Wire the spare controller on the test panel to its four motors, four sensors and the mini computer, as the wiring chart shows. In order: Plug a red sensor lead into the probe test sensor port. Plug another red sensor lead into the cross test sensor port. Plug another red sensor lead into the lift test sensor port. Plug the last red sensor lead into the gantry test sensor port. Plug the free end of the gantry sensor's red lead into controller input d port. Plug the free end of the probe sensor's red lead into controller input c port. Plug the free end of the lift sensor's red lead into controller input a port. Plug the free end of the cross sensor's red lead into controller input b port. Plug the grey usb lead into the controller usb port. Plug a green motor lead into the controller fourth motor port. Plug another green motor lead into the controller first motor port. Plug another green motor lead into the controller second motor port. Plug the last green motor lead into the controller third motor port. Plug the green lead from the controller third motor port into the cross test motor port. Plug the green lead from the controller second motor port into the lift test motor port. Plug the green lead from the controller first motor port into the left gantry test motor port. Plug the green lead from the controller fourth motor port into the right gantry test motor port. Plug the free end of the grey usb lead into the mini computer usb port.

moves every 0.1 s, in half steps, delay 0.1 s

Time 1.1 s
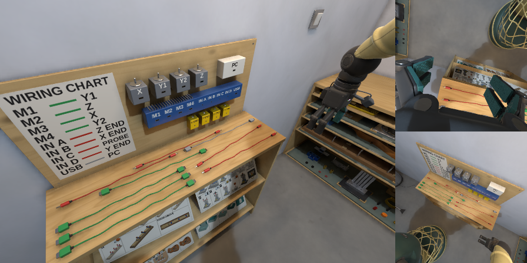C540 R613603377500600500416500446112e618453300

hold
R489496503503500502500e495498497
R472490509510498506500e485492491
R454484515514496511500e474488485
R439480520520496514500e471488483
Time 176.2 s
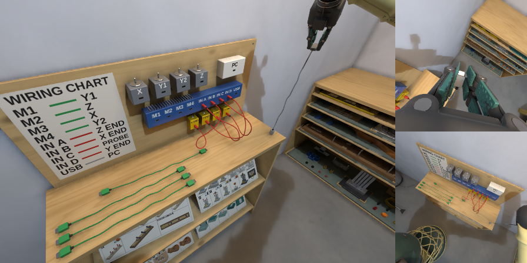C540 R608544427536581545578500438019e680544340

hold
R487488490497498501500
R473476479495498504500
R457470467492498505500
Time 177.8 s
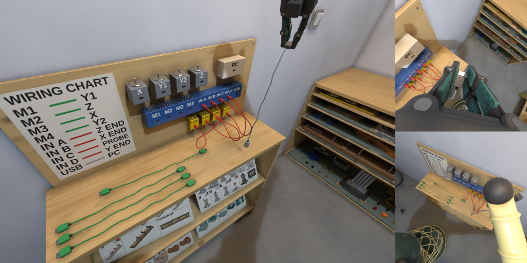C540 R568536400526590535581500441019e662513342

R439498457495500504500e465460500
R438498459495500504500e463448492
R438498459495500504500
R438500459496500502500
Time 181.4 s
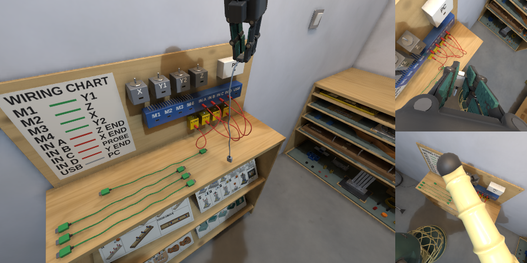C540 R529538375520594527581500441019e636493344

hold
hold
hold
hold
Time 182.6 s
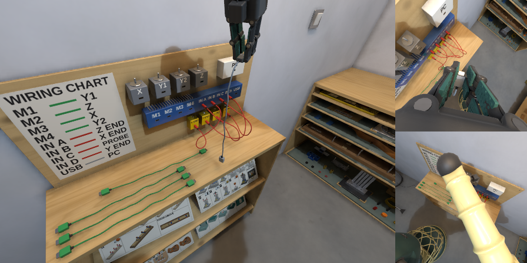C540 R529538375520594527581500441019e636493344

hold
hold
hold
hold
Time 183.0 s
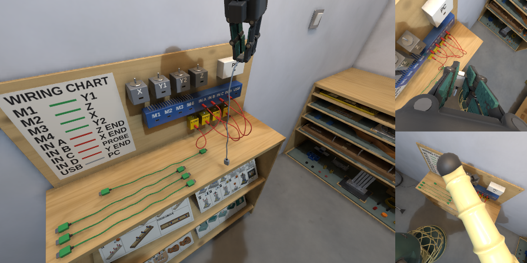C540 R529538375520594527581500441019e636493344

hold
hold
hold
hold
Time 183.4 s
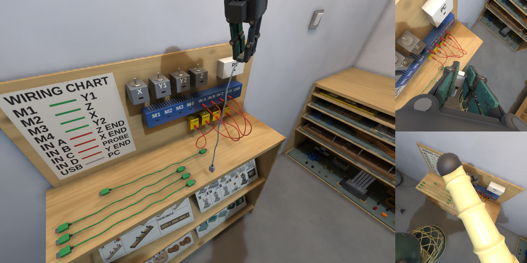C540 R529538375520594527581500441019e636493344

hold
hold
hold
hold
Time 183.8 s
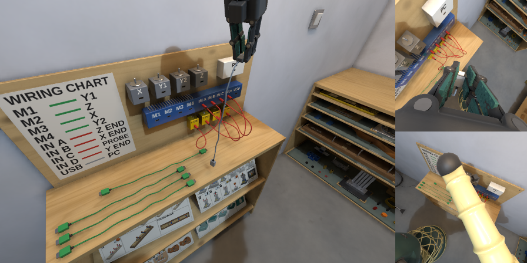C540 R529538375520594527581500441019e636493344

hold
hold
hold
hold
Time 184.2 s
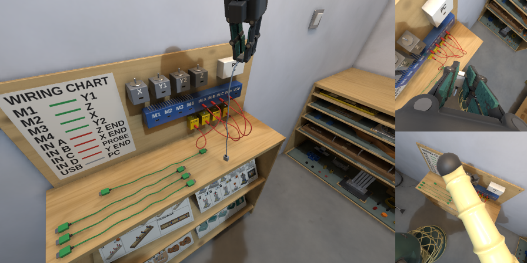C540 R529538375520594527581500441019e636493344

hold
hold
hold
hold
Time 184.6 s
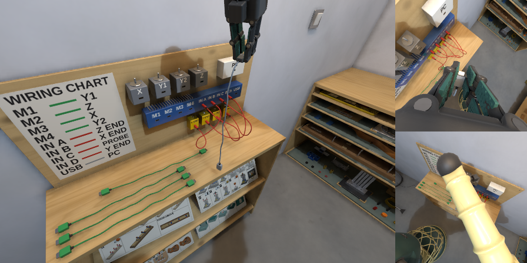C540 R529538375520594527581500441019e636493344

hold
hold
hold
hold
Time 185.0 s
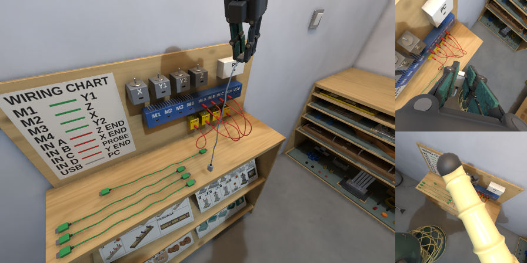C540 R529538375520594527581500441019e636493344

hold
hold
hold
hold
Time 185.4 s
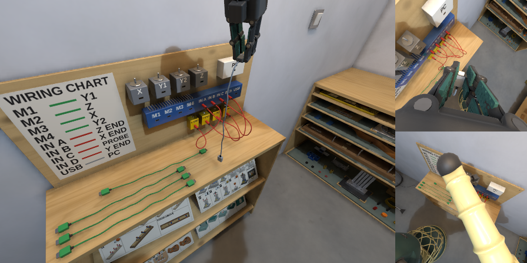C540 R529538375520594527581500441019e636493344

hold
hold
hold
hold
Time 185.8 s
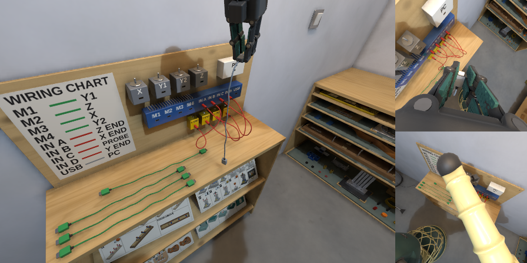C540 R529538375520594527581500441019e636493344

hold
hold
hold
hold
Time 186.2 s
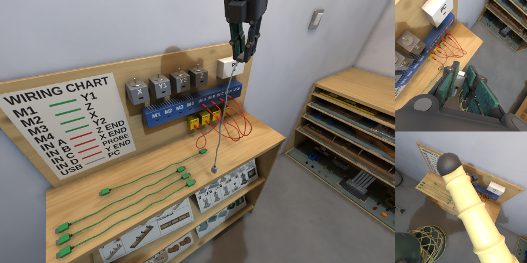C540 R529538375520594527581500441019e636493344

hold
hold
hold
hold
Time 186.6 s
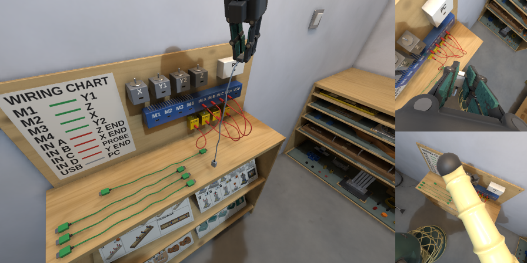C540 R529538375520594527581500441019e636493344

hold
hold
hold
R500506500499500502500
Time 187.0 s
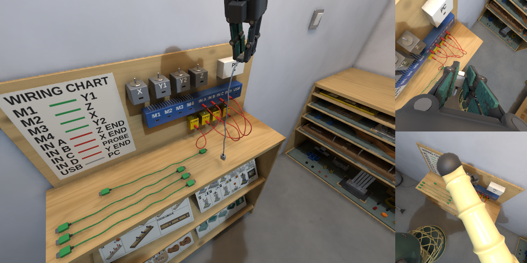C540 R529538375520594527581500441019e636493344

R500514500
R499522502497502501500
R499524502497504501500
R501522503
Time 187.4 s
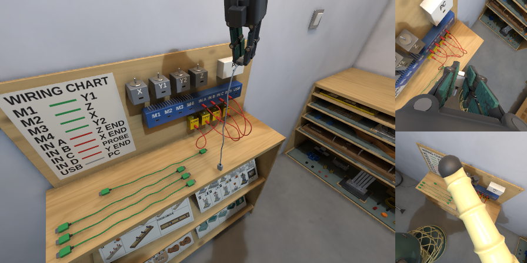C540 R529542376519595526580500440019e637495345

R502520504499504502500
R504520505
R506518506499502502500
R509518508499504502500
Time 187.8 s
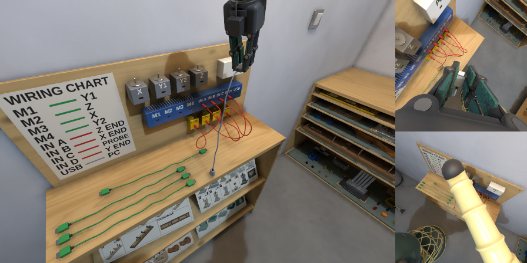C540 R530546377519595525578500438019e638497346

R513516510497504501500
R514516511
R518514513499502502500
R521512515499504502500
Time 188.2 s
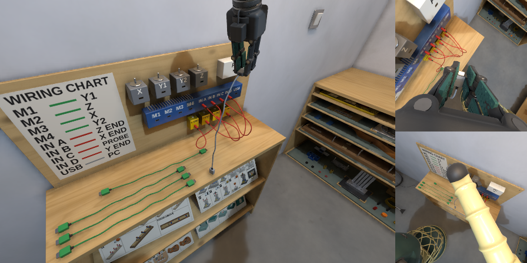C540 R533551380519596523577500436019e641500347

R522510513
R517508510500502500500
R510506506500502500500
hold
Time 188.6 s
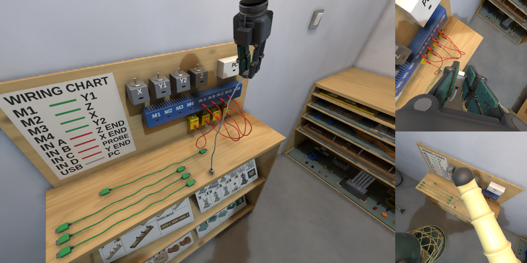C540 R537552382518596522576500435019e645502347

R500500500
hold
hold
R514502508499502502500
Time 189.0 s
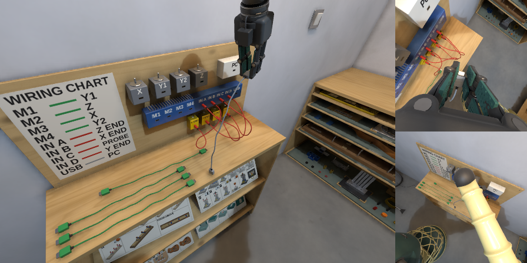C540 R538553382519596522575500434019e645502347

R527504518e525524501
R540510526497504501500e531530502
R545514534497506501500
R547516535498506503500
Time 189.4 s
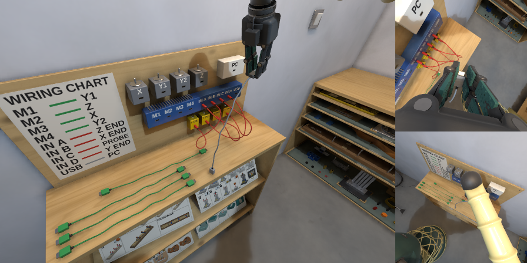C540 R546555388518596519573500432019e651508346

R547518530499506502500
R548520529499506502500
R545522529497506501500
R544524528497504501500
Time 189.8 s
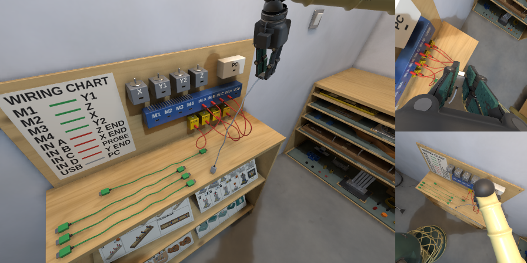C540 R556560395517597517570500429019e660515345

R541524529499502502500
R541526529499502502500
R539530525499500502500
R536536526499500502500
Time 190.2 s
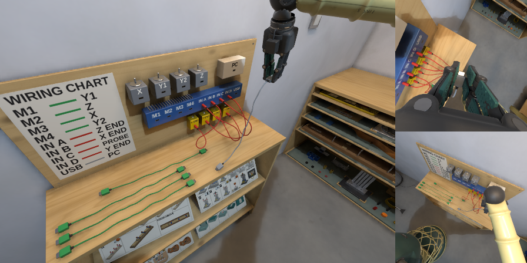C540 R566566401516598515569500428019e666522344

R535538528499500502500
R533540527499500502500
R533542527499500502500e523540497
R531544526499500502500
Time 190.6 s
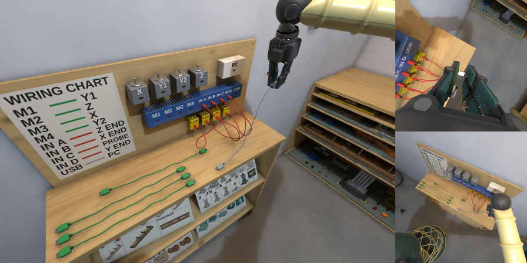C540 R573575407514598514569500428019e671530343

R530546525499500502500
R526546522499498502500
R526546522499496502500
R525548524500494500500
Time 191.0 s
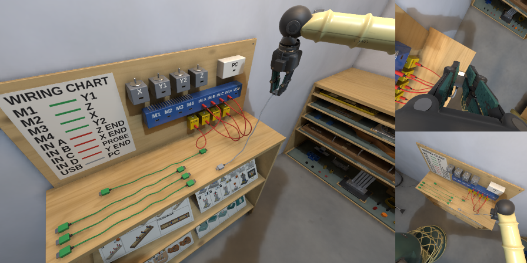C540 R580585412513598513570500429019e675536342

R525550524500492500500
R523550523500492500500
R520550521499492502500
R517552522500490500500
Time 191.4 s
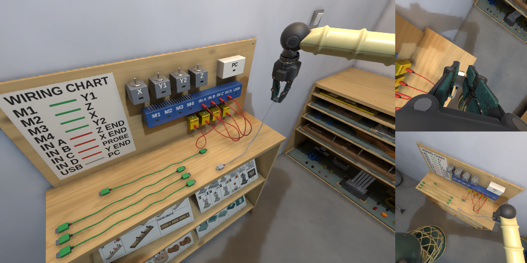C540 R585597418511599513575500433019e677541342

R516554521502490501500
R512554519501492503500
R512554519500492500500
R508554518500490500500
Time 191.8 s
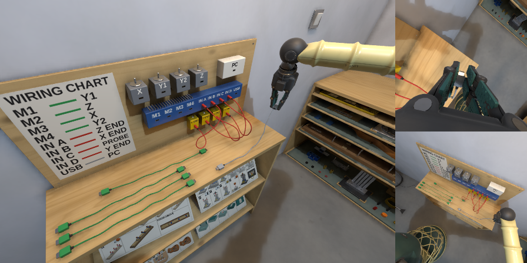C540 R589609423510599513579500439019e678545342

R503554518500488500500
R503554518502488501500
R503554518502488501500
R503556518502486501500
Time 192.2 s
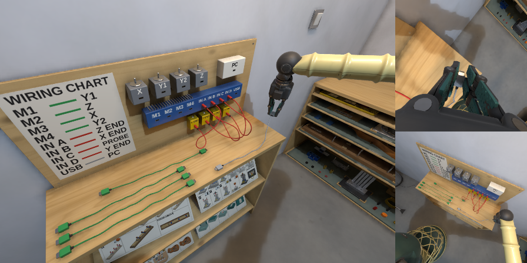C540 R590622427509599514584500446019e677547343

R500556519500486500500
R496556519500488500500
R494558518502486501500
R495556513502486501500
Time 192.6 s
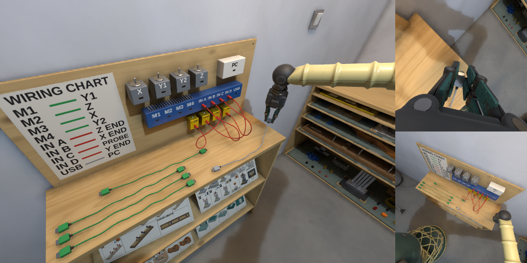C540 R589635431507599515589500455019e673548347

R495554509500488500500
R495544504500490500500
R497530501502494501500
R499514497
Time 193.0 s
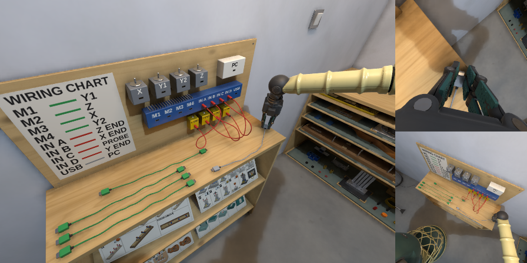C540 R589645433506599515592500462019e671549349

hold
hold
R499504497500500500515
hold
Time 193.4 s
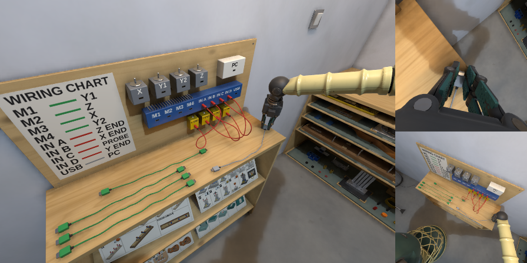C540 R589645433506599515593501462019e671549349

hold
hold
R501500498504500498500
R499496497512500495500
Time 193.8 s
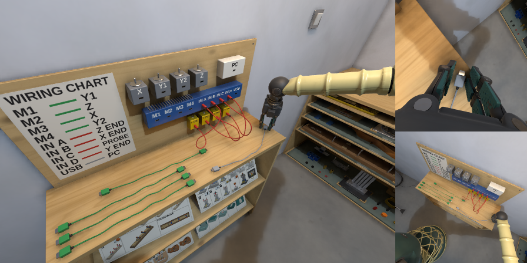C540 R589645433507598518593500462034e671549349

R499494497518500492500e511508493
R499492495525500489500
R499492495529500487500
R495492492530500488500
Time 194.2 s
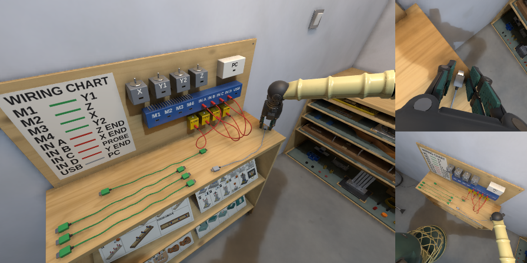C540 R589644432514593533593500462034e673550347

R493492491530500488500
R496494491530500488500
R498496492529500487500
R495496492529500487500
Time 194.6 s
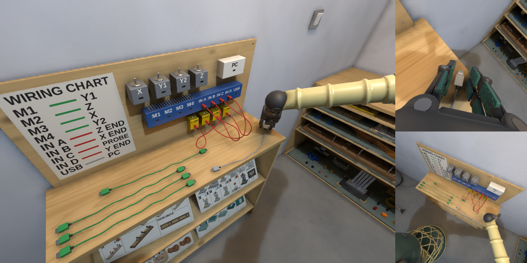C540 R588643430522582553593499462034e673550347

R495494492530500488500
R496496491530500488500
R498496492530500488500
R495496492529500487500
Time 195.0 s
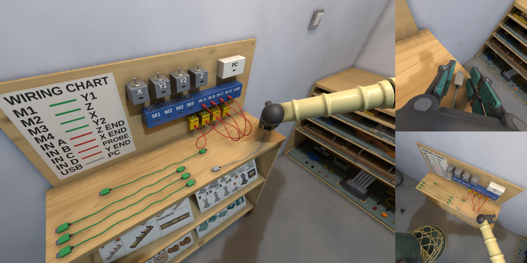C540 R587642429529566570593499462034e671550349

R495500492529500487500
R495500492530500488500
R498502492530500488500
R496502491529500487500
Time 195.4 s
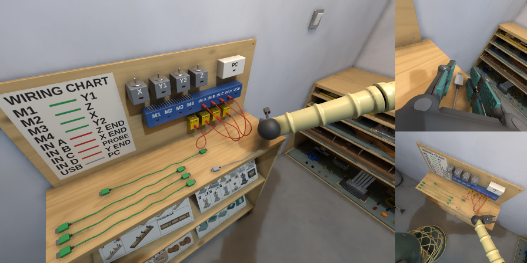C540 R587642427535543583593499462034e664550354

R495504492525500489500
R496502495518500492500
R499500495512500495500
hold
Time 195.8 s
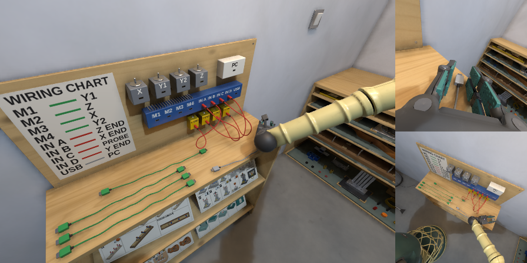C540 R586642426536531588593499462034e658551358

hold
hold
R501500503503498499500
R504502505504496500500
R503502502502496501500
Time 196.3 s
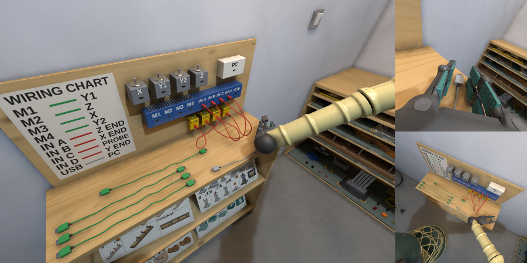C540 R586643427536530589593499463034e659551358

R500500500500498500500
hold
hold
R500498500500500500466
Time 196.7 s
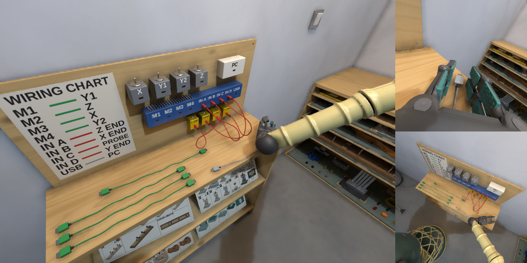C540 R586643427534529589593499464034e659551357

hold
hold
hold
hold
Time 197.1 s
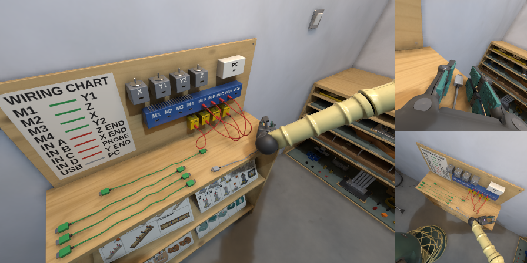C540 R586643427534529589593499464033e659551357

hold
hold
hold
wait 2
R500478496
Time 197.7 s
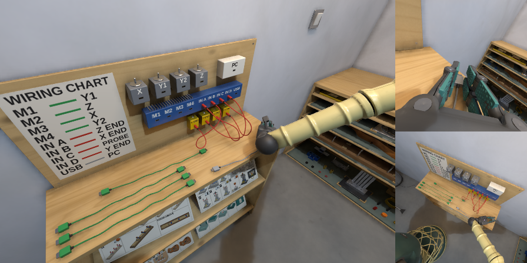C540 R586643427534529589593499464019e659551357

R501456494
R500444496500496500500
R496440495500490500500
R491442495500482500500
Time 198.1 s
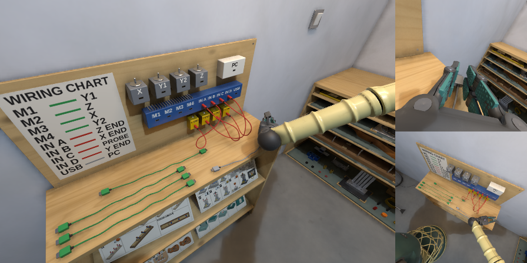C540 R586634426532530590594499466019e667549352

R488446493501474498500
R483452493501470498500
R479454492500470500500
R476456493500470500500
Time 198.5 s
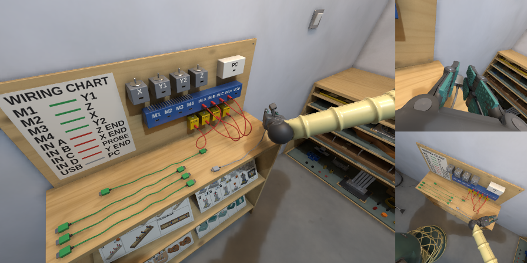C540 R583621425512530595599499487019e681554341

R475456492500470500500
R473454491500470500500
R469452489500470500500
R465452489502470501500
